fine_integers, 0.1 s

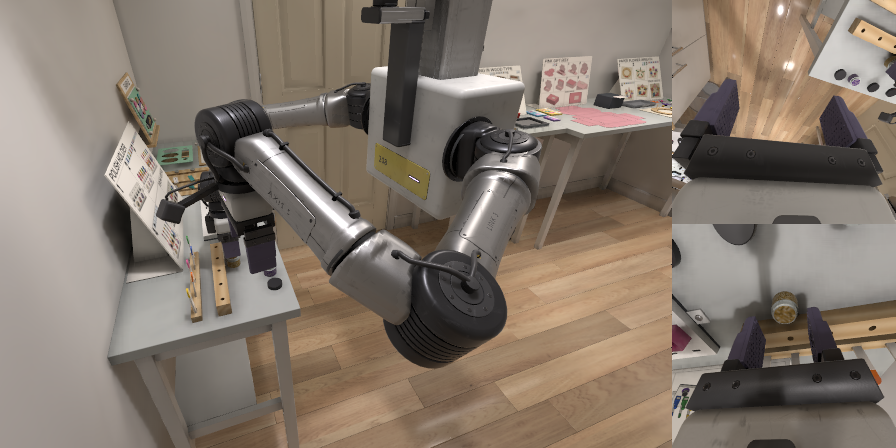R 477 -172 60, 0 0 -100, 15 99 0, 50. L 494 165 286, 0 0 -100, 0 -100 0, 94. Base. Camera 590 616 601, -40 -74 -53, -88 47 0
47730,-17151,5976,-2363,-31310,14,4968,49449,16451,28551,-31414,-2,2,9400,0,0,0

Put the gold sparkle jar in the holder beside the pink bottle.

47737,-17156,5787,-2370,-31316,9,4968,49445,16451,28548,-31415,-3,4,9400,-2,-2,0
